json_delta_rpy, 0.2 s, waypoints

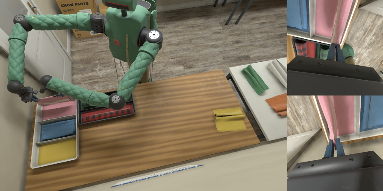R 810 -461 185, 0 0 -100, 80 60 0, 10. L 688 -296 184, 0 1 -100, -80 -60 0, 5. Base. Camera 902 509 1272, -39 -17 -90, -40 91 1

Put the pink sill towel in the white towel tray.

{"right": {"position": {"x": -1.8, "y": -4.0, "z": -10.1}, "rotation": {"roll": 0.1, "pitch": 0.0, "yaw": 0.0}, "grip": 0.05}, "left": {"position": {"x": -1.8, "y": -4.0, "z": -9.7}, "rotation": {"roll": 0.0, "pitch": 0.0, "yaw": 0.1}, "grip": 0.00}}
